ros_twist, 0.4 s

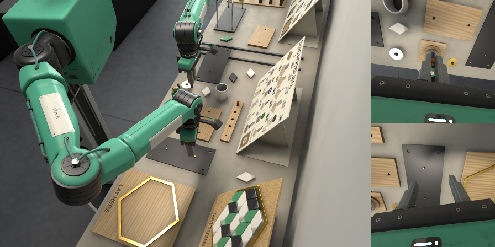R 498 -255 130, 0 0 -100, 0 -100 0, 60. L 458 12 189, 1 0 -100, -21 -98 0, 9. Base. Camera 661 -842 975, -18 62 -77, 98 17 -10

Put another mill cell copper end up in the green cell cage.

right_twist: {linear: {x: 0.000, y: 0.000, z: 0.000}, angular: {x: 0.00, y: 0.00, z: 0.00}}
right_gripper: {position: 0.060}
left_twist: {linear: {x: -0.100, y: 0.001, z: 0.003}, angular: {x: 0.00, y: 0.00, z: 0.00}}
left_gripper: {position: 0.000}
cmd_vel: {linear: {x: 0.000, y: 0.000}, angular: {z: 0.000}}
